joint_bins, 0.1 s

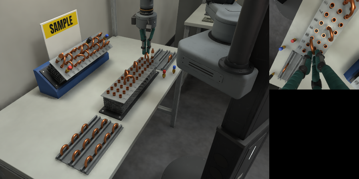R joints 37 -57 44 119 -6 20 6, 490 16 165, 0 -1 -100, -17 99 -1, 11. Torso joints 871. Base. Camera -292 692 678, 64 -49 -60, -61 -79 0

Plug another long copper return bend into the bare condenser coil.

128 128 130 128 129 126 128 0 128 128 128 128
